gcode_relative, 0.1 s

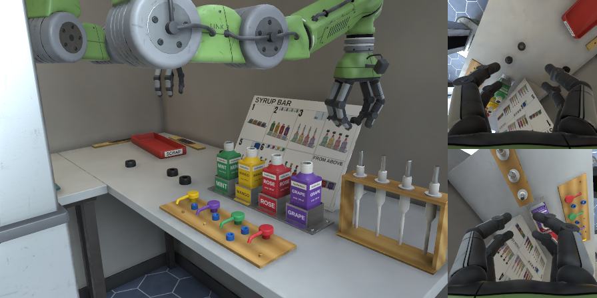R 533 -230 1061, 0 0 -100, -91 42 0, 34, tips 18 -25 146, 18 25 147, -18 25 146, -18 -25 146. L 448 390 1096, 0 0 -100, 82 58 0, 74, tips 18 45 146, 18 -45 146, -18 -45 146, -18 44 147. Base. Camera -190 -641 1220, 62 74 -27, 76 -65 -3

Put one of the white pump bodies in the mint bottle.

T1 G91 G1 X-3.1 Y-5.2 Z-7.0 A0.1 B0.0 C-0.3 S34.1
T2 G91 G1 X0.0 Y0.0 Z0.0 A0.0 B0.0 C0.0 S74.0
